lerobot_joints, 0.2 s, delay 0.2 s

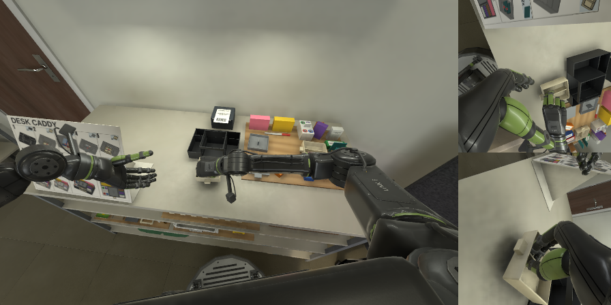R joints 60 29 -89 102 34 -41 -1, 473 25 45, 47 -2 -88, 14 99 5, 0, tips 15 40 124, 23 53 125, 6 53 125, -10 43 56, -22 42 51. L joints 53 77 -61 122 96 -51 137, 427 192 205, 28 -93 -24, -11 -28 95, 96, tips 15 12 123, 21 -106 124, 4 -106 125, -13 -107 122, -28 -104 102. Torso joints 453. Base. Head -8 50. Camera 99 -8 617, 63 -9 -77, -14 -99 0
{"right_j1.pos": 60.0, "right_j2.pos": 28.6, "right_j3.pos": -89.4, "right_j4.pos": 102.5, "right_j5.pos": 33.7, "right_j6.pos": -40.9, "right_j7.pos": -1.4, "right_grip.pos": 0, "right_thumb_x.pos": 15.3, "right_thumb_y.pos": 40.3, "right_thumb_z.pos": 123.7, "right_index_x.pos": 23.0, "right_index_y.pos": 53.0, "right_index_z.pos": 125.5, "right_middle_x.pos": 6.2, "right_middle_y.pos": 52.9, "right_middle_z.pos": 124.7, "right_ring_x.pos": -9.9, "right_ring_y.pos": 43.0, "right_ring_z.pos": 55.6, "right_little_x.pos": -21.8, "right_little_y.pos": 41.6, "right_little_z.pos": 50.8, "left_j1.pos": 52.9, "left_j2.pos": 76.8, "left_j3.pos": -61.0, "left_j4.pos": 121.8, "left_j5.pos": 95.9, "left_j6.pos": -50.9, "left_j7.pos": 137.5, "left_grip.pos": 100, "left_thumb_x.pos": 15.0, "left_thumb_y.pos": 12.0, "left_thumb_z.pos": 123.1, "left_index_x.pos": 21.1, "left_index_y.pos": -105.7, "left_index_z.pos": 124.2, "left_middle_x.pos": 4.0, "left_middle_y.pos": -106.2, "left_middle_z.pos": 125.3, "left_ring_x.pos": -12.6, "left_ring_y.pos": -106.9, "left_ring_z.pos": 121.5, "left_little_x.pos": -28.1, "left_little_y.pos": -104.4, "left_little_z.pos": 102.2, "t1.pos": 452.8, "forward.pos": 0.0, "left.pos": 0.0, "turn_left.pos": 0.0, "pan.pos": -8.0, "tilt.pos": 50.1}

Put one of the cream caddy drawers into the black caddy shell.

{"right_j1.pos": 59.1, "right_j2.pos": 28.7, "right_j3.pos": -89.3, "right_j4.pos": 102.0, "right_j5.pos": 32.0, "right_j6.pos": -40.3, "right_j7.pos": -1.4, "right_grip.pos": 0, "right_thumb_x.pos": 17.6, "right_thumb_y.pos": 58.9, "right_thumb_z.pos": 115.5, "right_index_x.pos": 20.8, "right_index_y.pos": 42.4, "right_index_z.pos": 121.2, "right_middle_x.pos": 5.4, "right_middle_y.pos": 43.4, "right_middle_z.pos": 119.8, "right_ring_x.pos": -10.0, "right_ring_y.pos": 43.3, "right_ring_z.pos": 55.4, "right_little_x.pos": -21.4, "right_little_y.pos": 41.6, "right_little_z.pos": 50.7, "left_j1.pos": 52.9, "left_j2.pos": 76.8, "left_j3.pos": -60.9, "left_j4.pos": 121.7, "left_j5.pos": 96.0, "left_j6.pos": -50.8, "left_j7.pos": 137.3, "left_grip.pos": 100, "left_thumb_x.pos": 15.0, "left_thumb_y.pos": 12.0, "left_thumb_z.pos": 123.1, "left_index_x.pos": 21.1, "left_index_y.pos": -105.6, "left_index_z.pos": 124.2, "left_middle_x.pos": 4.0, "left_middle_y.pos": -106.2, "left_middle_z.pos": 125.3, "left_ring_x.pos": -12.6, "left_ring_y.pos": -106.9, "left_ring_z.pos": 121.5, "left_little_x.pos": -28.1, "left_little_y.pos": -104.4, "left_little_z.pos": 102.2, "t1.pos": 452.9, "forward.pos": 0.0, "left.pos": -0.1, "turn_left.pos": 0.0, "pan.pos": -7.9, "tilt.pos": 49.9}
